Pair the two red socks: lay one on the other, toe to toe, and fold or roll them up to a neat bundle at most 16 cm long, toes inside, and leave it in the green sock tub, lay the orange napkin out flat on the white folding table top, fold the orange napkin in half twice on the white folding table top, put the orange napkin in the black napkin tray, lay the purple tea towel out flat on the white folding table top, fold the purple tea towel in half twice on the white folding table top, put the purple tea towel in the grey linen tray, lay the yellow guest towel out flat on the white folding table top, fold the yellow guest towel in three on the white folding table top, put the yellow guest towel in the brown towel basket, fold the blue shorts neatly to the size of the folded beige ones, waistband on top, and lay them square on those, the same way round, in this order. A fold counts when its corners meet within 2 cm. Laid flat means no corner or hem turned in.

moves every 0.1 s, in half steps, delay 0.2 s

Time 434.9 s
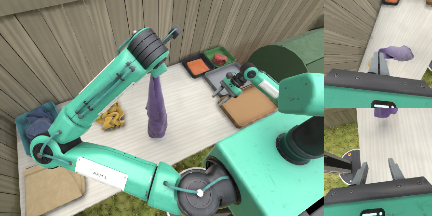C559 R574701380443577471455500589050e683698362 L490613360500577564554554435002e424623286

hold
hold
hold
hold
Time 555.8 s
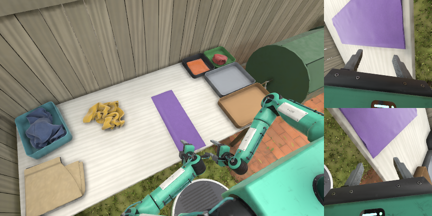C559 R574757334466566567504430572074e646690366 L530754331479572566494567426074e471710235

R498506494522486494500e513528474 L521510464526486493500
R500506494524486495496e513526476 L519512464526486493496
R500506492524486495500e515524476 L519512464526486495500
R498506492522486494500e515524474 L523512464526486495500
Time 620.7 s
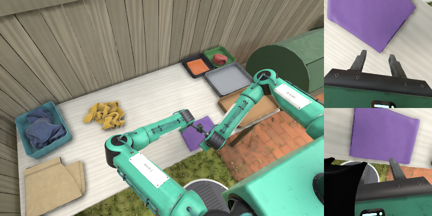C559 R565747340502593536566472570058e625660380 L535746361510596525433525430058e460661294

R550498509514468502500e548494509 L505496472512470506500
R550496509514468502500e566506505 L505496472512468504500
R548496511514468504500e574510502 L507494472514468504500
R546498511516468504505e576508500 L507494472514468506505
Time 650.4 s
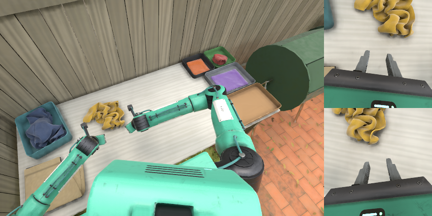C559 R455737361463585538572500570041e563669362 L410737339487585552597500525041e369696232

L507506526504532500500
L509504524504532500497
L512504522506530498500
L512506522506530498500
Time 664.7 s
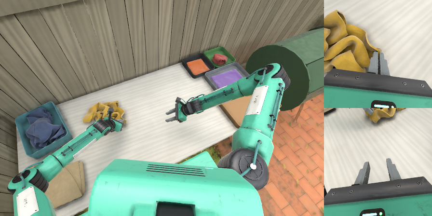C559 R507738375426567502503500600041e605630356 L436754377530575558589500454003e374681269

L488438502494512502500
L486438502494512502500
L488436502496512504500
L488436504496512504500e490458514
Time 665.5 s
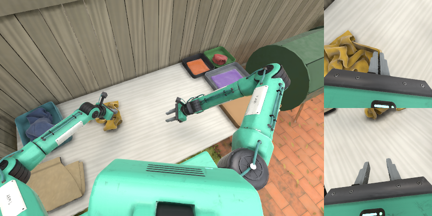C559 R507738374426567502503500600041e606630356 L431727379536581547579500439003e367662273

R506492500500492508500e500504500 L504424486498512504500
R506490500500492508500e498504502 L504424486498512502500
R506490500498490508500e500506500 L504426484498512502500
R504492500498490508500 L502426486498512502500
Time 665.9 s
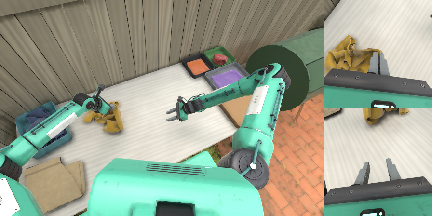C559 R509737375422563498497500600041e606630356 L431712377538583542573501432003e364653274

R504492500500492508500 L504424488496512502500
R504490500500492508500e502510498 L504422488496512502500e500458510
R504490500500492508500e502512498 L506424486498512504500
R506492500500492508500e502512498 L504426486498512504500
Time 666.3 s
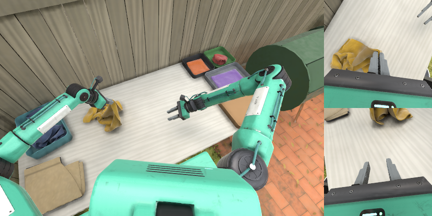C559 R510736376419558492491501600041e607631355 L432696375540584536567500426003e363646274

R506492498500492508500e502514498 L502426488498512502500
R506492500500492508500e502514498 L500430488496512502500
R504492500500490508500e500512500 L500430488498510502500
R502492500500490508500e496514502 L504432484498508502500
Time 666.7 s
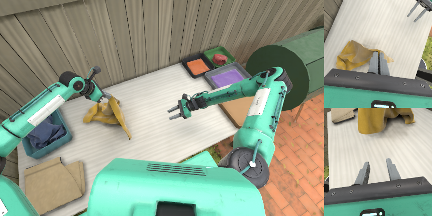C559 R511734376416553487485501599041e609633354 L433680373541586531560500420003e362637276

R500492500498490506500e492514504 L508440480500508500500
R498492500498490506500e490514506 L510440480500506500500
R498496500498490506500e490516506 L508444480500506500500
R498496500498490506500e490516506 L510442482500506500500
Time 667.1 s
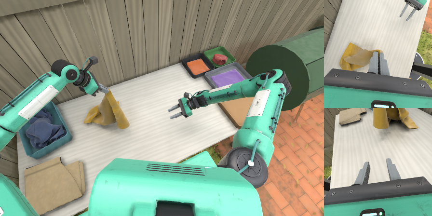C559 R512733377415548480477500597041e609635354 L434667370542587528555500417003e362630276

R496492500498490506500e488514506 L512442482500506500500
R498494500498490506500e488518506 L514444480500506500500
R498494500498490508500e488518506 L512444478500506500500
R498496500498492508500e488518506 L510446478500506500500
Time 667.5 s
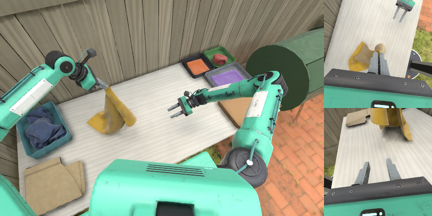C559 R511733377415544473470501595041e608638354 L437655367543587526552500414003e363625276

R498494500498492506500e488516506 L508446480500506498500
R498494500500490506500e486518506 L508444480500506498500
R498494502500490506500e486520506 L508444478500506500500
R496494502498490506500e484520506 L510444478500506500500
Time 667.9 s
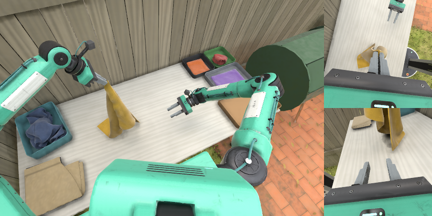C559 R511732378414539466464501593041e606641355 L439643363544587524548500412003e363619276

R498496500498490506500e484520506 L510446480500504500500
L508454484
L506468486500502500500
L508472486
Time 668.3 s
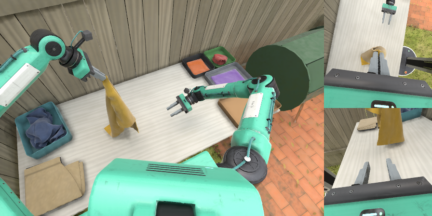C559 R511731379416535459456500590041e604645356 L442632360544587522545500411003e364613276

R498496498 L508472486
L506474486
L506474488
L506472488
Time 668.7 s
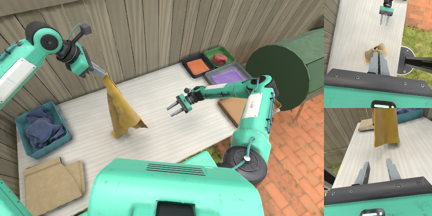C559 R511731379416534459456500590041e604645356 L444626358545587522544500410003e365610277

L506472488
hold
L500494494
L498498496
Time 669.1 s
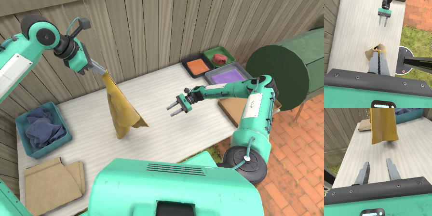C559 R511731379416534459456500590041e604645356 L445620356545587522544500410003e366608277

hold
hold
hold
hold
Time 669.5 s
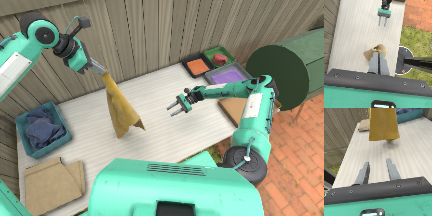C559 R511731379416534459456500590041e604645356 L445620356545587522544500410003e366607277

L498498494
hold
hold
hold
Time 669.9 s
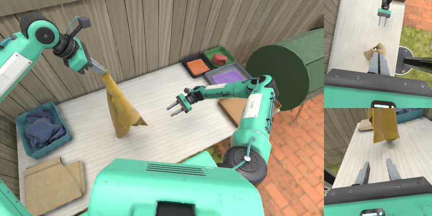C559 R511731379416534459456500590041e604645356 L445620355545587522544500410003e366607277

hold
hold
hold
hold
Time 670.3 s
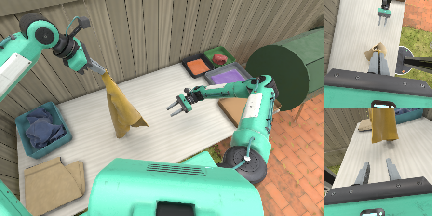C559 R511731379416534459456500590041e604645356 L445620355545587522544500410003e366607277

hold
hold
hold
hold
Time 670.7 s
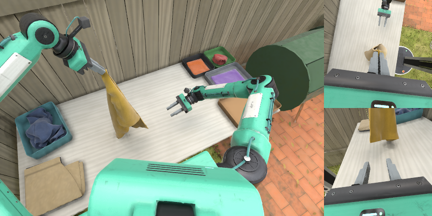C559 R511731379416534459456500590041e604645356 L445620355545587522544500410003e366607277

hold
hold
hold
hold
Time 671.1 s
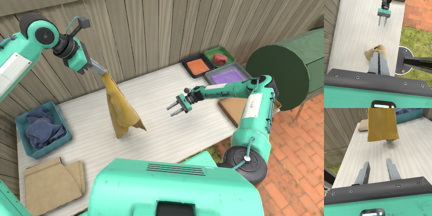C559 R511731379416534459456500590041e604645356 L445620355545587522544500410003e366607277

hold
hold
hold
hold
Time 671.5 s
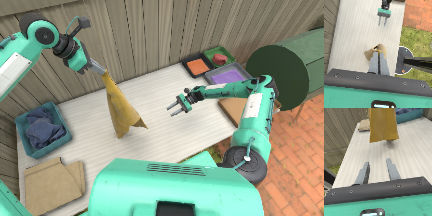C559 R511731379416534459456500590041e604645356 L445620355545587522544500410003e366607277

hold
hold
hold
hold
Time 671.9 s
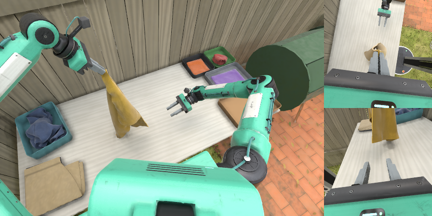C559 R511731379416534459456500590041e604645356 L445620355545587522544500410003e366607277

hold
hold
hold
hold
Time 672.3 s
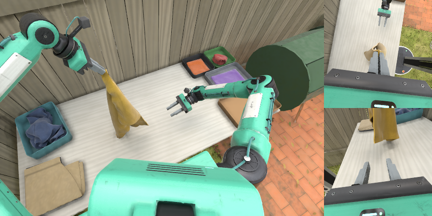C559 R511731379416534459456500590041e604645356 L445620355545587522544500410003e366607277

hold
hold
hold
hold
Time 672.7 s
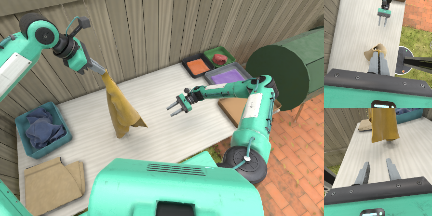C559 R511731379416534459456500590041e604645356 L445620355545587522544500410003e366607277

hold
hold
hold
hold
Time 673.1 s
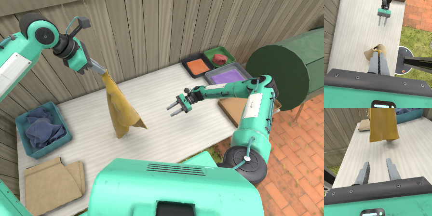C559 R511731379416534459456500590041e604645356 L445620355545587522544500410003e366607277

hold
hold
hold
hold
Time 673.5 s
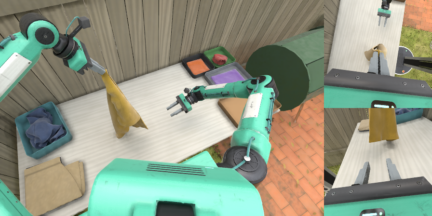C559 R511731379416534459456500590041e604645356 L445620355545587522544500410003e366607277

hold
hold
hold
hold
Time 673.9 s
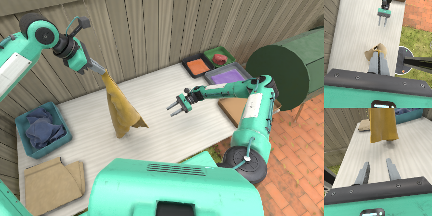C559 R511731379416534459456500590041e604645356 L445620355545587522544500410003e366607277

hold
hold
hold
hold
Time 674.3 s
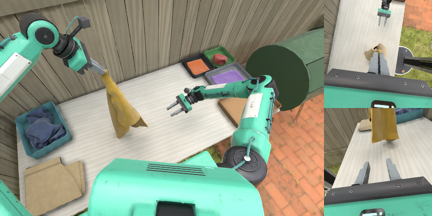C559 R511731379416534459456500590041e604645356 L445620355545587522544500410003e366607277

hold
hold
hold
R492498480500512502500
R485500464500524504504
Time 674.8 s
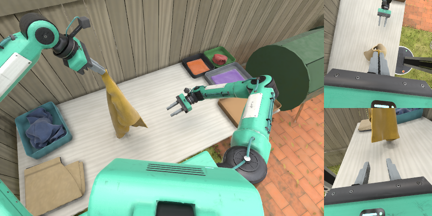C559 R511731379416534459456500590041e604645356 L445620355545587522544500410003e366607277

R483500458498528506500
R483500460498530504500
R483500460500530504500
R481500460500530504500
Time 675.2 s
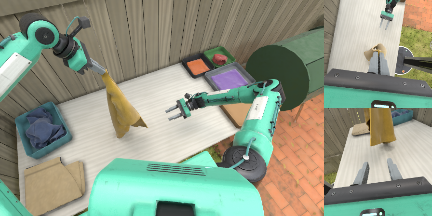C559 R508731373409531473471500596045e610646352 L445620355545587522544500410003e366607277

R481502460498530506500
R481502462500528506500
R479502466502528506500
R475502469502528504500
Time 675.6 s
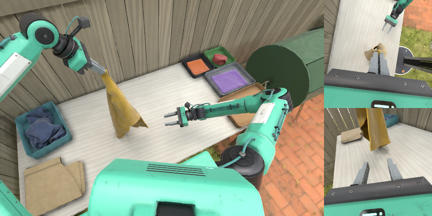C559 R504732365404528493493500600045e618651344 L445620355545587522544500410003e366607277

R473504469502526504500
R471504469504526506500
R471502469504526506500e507570454
R473502469504528506500e505572448
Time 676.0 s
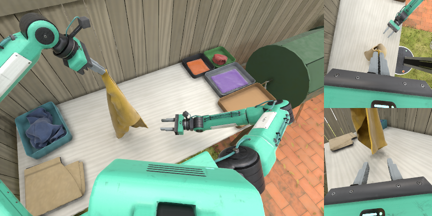C559 R498733358404525513513499599045e623660337 L445620355545587522544500410003e366607277

R475500471504528506500e501574446
R477502473504526504500e495568450
R476502485502516502500e489548472
R478502502
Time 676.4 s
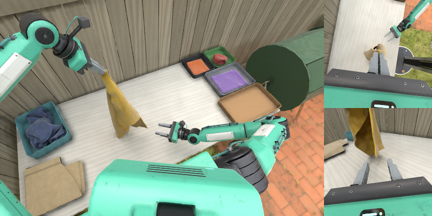C559 R493734353407520532532498595045e624675326 L445620355545587522544500410003e366608277

R476504509
R478504508
R486500502
hold
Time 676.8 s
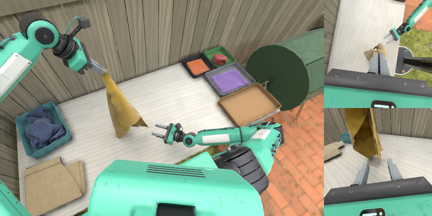C559 R488735353409520536537498593045e621683322 L445620355545587522544500410003e366608277

hold
R500498498
hold
hold
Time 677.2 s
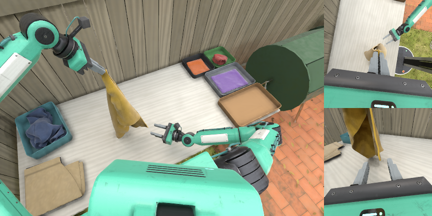C559 R487735353409520536537498593045e620684322 L445620355545587522544500410003e366608277

hold
hold
hold
hold
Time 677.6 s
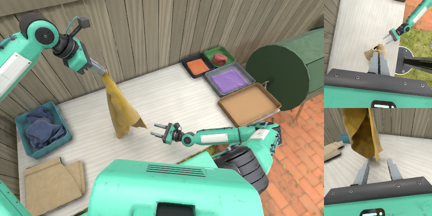C559 R487735353409520536537498593045e620684323 L445620355545587522544500410003e366608277

hold
hold
hold
hold
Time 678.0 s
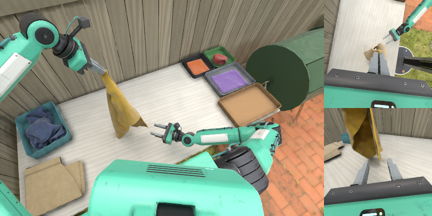C559 R487735353409520536537497593045e620684323 L445620355545587522544500410003e366608277

hold
hold
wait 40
R480502508502500500491
R458506519502500500485
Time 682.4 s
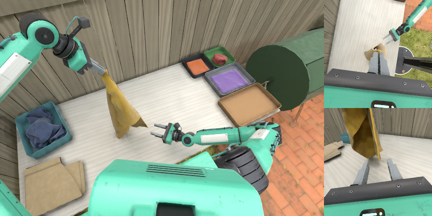C559 R487735353409520536537497593045e620684323 L445620355545587522544500410003e366608277

R447508523
R452510519500500500493
R462508511
R472504507500500500489
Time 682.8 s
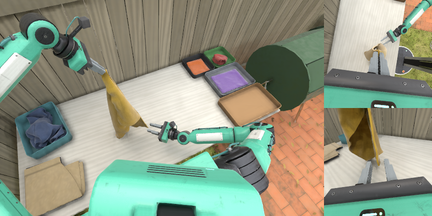C559 R480736357409519536537497593030e614689324 L445620355545587522544500410003e366608277

R486500504
hold
hold
R500498498500500500489
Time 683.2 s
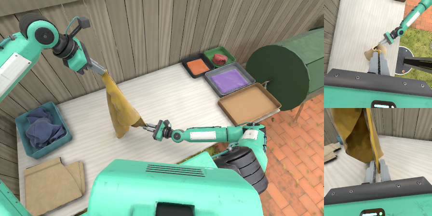C559 R473738360409519536536497593012e609693326 L445620355545587522544500410003e366608277

R498498496
hold
hold
hold
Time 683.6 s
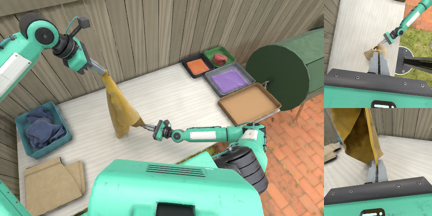C559 R473738359409519536536497593003e609693326 L445620355545587522544500410003e366608277

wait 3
R510486508498494492500 L496498496
R522474518494486484500 L490498494
R525468525494484480500 L488498494500500502500
R523470525494484480500 L490500496
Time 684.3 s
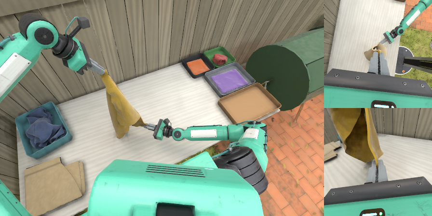C559 R475736361409523534534497594003e610691327 L444620355545587522544500410003e366608277

R526470523494482480500 L490500496
R526472521494482482500 L488498494498500502500
R526472521494484482500 L488496492
R526474521494484480500 L490498492
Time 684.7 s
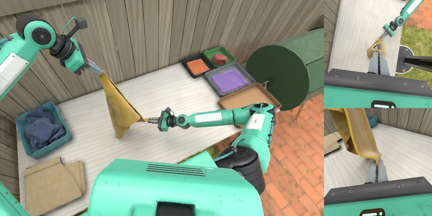C559 R480730366410537521522497598003e613672340 L442620355544587522544500410003e365608276

R526472523492482480500 L488500492500502502500
R525470525494482480500 L486500494
R525466527496484480500 L480502496500500502500
R521466528500486480500 L476506495
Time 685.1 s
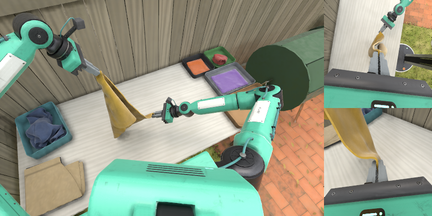C559 R486725371414550508509500600003e612652349 L440620354542588521544500410003e364608275

R519464530502486480500e484440518 L472508493
R517464532502486480500e486452512 L472508493498500502500e492502490
R519464530500486480500e488458510 L472506495
R521462528500484482500e488458508 L474506497e496498496
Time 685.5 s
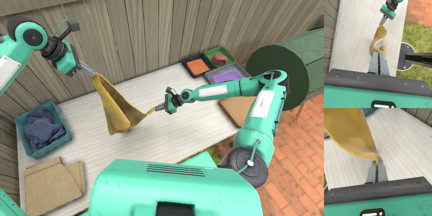C559 R491718378422562500499499600003e610635354 L435622354542589521544500410003e362609273

R523462529502486482500e490470506 L474510497500500502500e494510494
R519460528502486480500e494482504 L472508497500500502500
R519460530500486480500e490482506 L472506495
R519462528500486480500e482476510 L472508497500500502500
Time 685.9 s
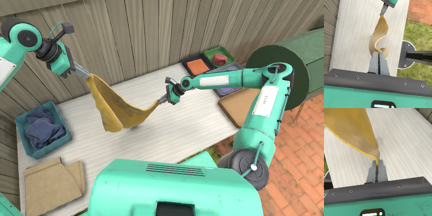C559 R496710385431572493489499599003e608627354 L429624354540589520544500410003e361609270

R513458526504486480500e474470513 L466520499
R507454528506486480500e470466515 L460532501500500502500
R505454528506486480500e464466517 L456540503498500502500
R503456528506486480500 L454542505
